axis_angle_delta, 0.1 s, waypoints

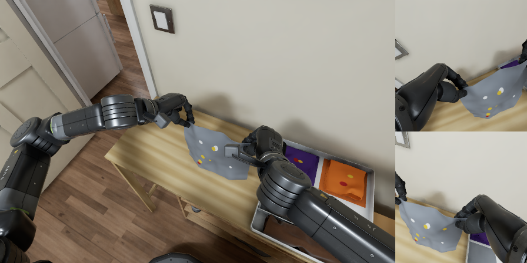R 507 -74 1112, 22 43 -87, 97 -2 24, 0, tips 14 39 125, 25 50 126, 5 49 127, -10 43 56, -22 42 51. L 510 112 1112, 22 -32 -92, -97 1 -24, 0, tips 15 -38 125, 25 -49 125, 8 -53 127, -10 -43 56, -22 -42 51. Base. Camera 182 -123 1613, 50 31 -81, 47 -88 -5

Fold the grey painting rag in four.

right position: 1.9 -0.1 0.1; gripper: 0.0; thumb: 0.3 1.8 -0.6; index: -0.3 -0.8 -0.3; middle: 0.0 -0.9 -0.5; ring: 0.0 0.0 0.0; little: 0.1 -0.1 0.0
left position: 1.9 0.0 0.1; rotation: -0.87 0.49 -0.09 0.1; thumb: 0.2 -2.0 -0.7; index: -0.3 0.8 -0.3; middle: -0.2 1.0 -0.5; ring: 0.0 0.0 0.0; little: 0.1 0.0 0.0
base: 0.0 0.0 0.0
